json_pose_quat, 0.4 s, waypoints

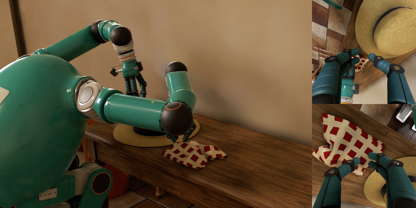R 394 -352 525, 0 2 -100, -47 88 1, 18, tips 0 -18 145, 12 17 147, -12 17 147. L 378 -178 633, 9 -22 -97, 91 41 0, 19, tips 0 19 145, 12 -18 147, -12 -18 147. Camera -741 -1545 1243, 62 71 -34, 73 -68 -8
{"right": {"position": [0.394, -0.352, 0.525], "rotation": [0.004, -0.243, 0.970, 0.008], "gripper": 0.018, "thumb": [0.000, -0.018, 0.145], "index": [0.012, 0.017, 0.147], "middle": [-0.012, 0.017, 0.147]}, "left": {"position": [0.378, -0.178, 0.633], "rotation": [0.097, 0.541, 0.833, -0.066], "gripper": 0.019, "thumb": [0.000, 0.019, 0.145], "index": [0.012, -0.018, 0.147], "middle": [-0.012, -0.018, 0.147]}}

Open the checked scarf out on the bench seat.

{"right": {"position": [0.391, -0.344, 0.524], "rotation": [-0.001, -0.270, 0.963, 0.011], "gripper": 0.020, "thumb": [0.000, -0.019, 0.146], "index": [0.012, 0.018, 0.147], "middle": [-0.012, 0.018, 0.146]}, "left": {"position": [0.377, -0.183, 0.631], "rotation": [0.096, 0.518, 0.847, -0.073], "gripper": 0.020}}
